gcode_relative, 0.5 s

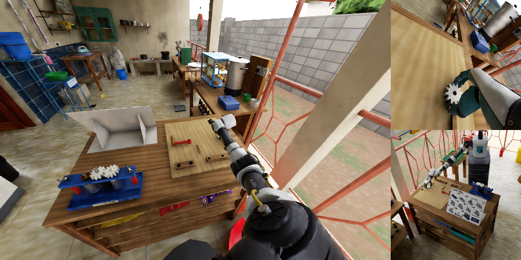R 504 -675 827, 1 0 -100, 67 -74 0, 45, tips 15 15 124, 23 75 125, 7 76 125, -10 40 59, -21 40 53. Base. Head -40 36. Camera 86 -63 1432, 59 -52 -62, -64 -76 3

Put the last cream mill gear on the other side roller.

G91 G1 X0.2 Y2.8 Z12.1 A0.0 B0.0 C0.0 S30.6
M100 (ring) 0.1 0.4 -1.1
M100 (little) -0.3 0.8 -1.3
